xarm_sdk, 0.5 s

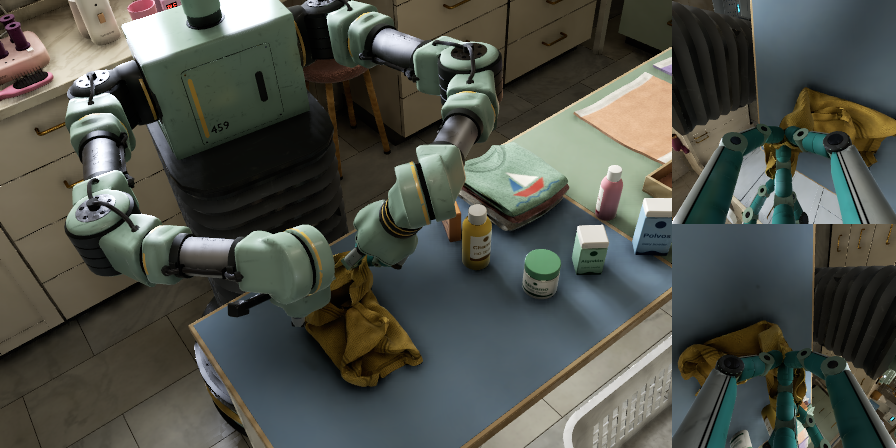R 492 -56 949, -52 12 -85, -70 50 50, 0, tips 0 -10 144, 7 4 143, -5 5 142. L 481 52 955, -49 -21 -84, 58 64 -50, 3, tips 0 10 144, 8 -4 144, -8 -5 144. Base. Camera 1124 -199 1704, -68 23 -70, 43 89 -12
right.set_servo_cartesian([492.3, -55.9, 948.6, 149.2, -10.0, -119.5])
right.set_gripper_position(2)
right.move_thumb(0.0, -10.0, 144.0)
right.move_index(6.9, 4.1, 142.6)
right.move_middle(-4.7, 4.5, 142.2)
left.set_servo_cartesian([481.0, 51.6, 954.7, -149.3, -11.1, 131.0])
left.set_gripper_position(16)
left.move_thumb(0.0, 9.8, 144.3)
left.move_index(7.7, -4.1, 143.6)
left.move_middle(-7.9, -5.2, 144.0)
base.move(0.0, 0.0, 0.0)

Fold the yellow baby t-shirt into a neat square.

right.set_servo_cartesian([541.4, -48.4, 935.5, 151.2, -8.5, -121.8])
right.set_gripper_position(30)
right.move_thumb(0.0, 5.5, 134.9)
right.move_index(-11.2, -6.6, 129.3)
right.move_middle(11.2, -6.7, 129.6)
left.set_servo_cartesian([534.5, 57.8, 939.6, -151.3, -9.5, 132.4])
left.set_gripper_position(43)
left.move_thumb(0.0, -6.2, 135.0)
left.move_index(-12.3, 6.5, 129.4)
left.move_middle(12.7, 6.7, 128.7)
base.move(0.0, -0.1, 0.0)
